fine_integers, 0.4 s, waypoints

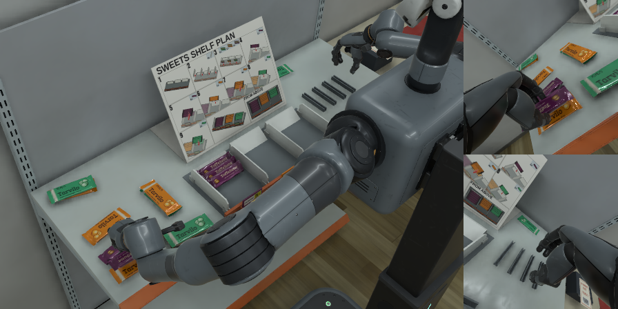R 469 -372 154, 0 0 -100, 100 0 0, 42, tips 17 17 124, 26 76 125, 6 76 125, -13 40 67. L 378 504 68, 0 0 -100, -100 5 0, 29, tips 17 -24 123, 26 -69 125, 6 -69 125, -13 -41 58. Base. Camera -307 838 1194, 50 -47 -73, -66 -75 3
46850,-37237,15413,22240,22161,-21,4221,1671,1717,12372,2619,7614,12502,560,7562,12455,-1307,3991,6678,37816,50383,6842,-21569,22782,-19,2899,1678,-2368,12342,2555,-6935,12490,560,-6899,12457,-1340,-4135,5770,0,0,0

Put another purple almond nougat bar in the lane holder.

46850,-37291,15426,22240,22160,-9,4235,1678,1724,12373,2671,7612,12501,560,7529,12448,-1331,3992,6616,38396,45129,10626,-15385,26529,-644,1403,1793,-3906,11936,2463,-6206,12340,560,-6053,12181,-1332,-4176,5726,-6,-3,-1
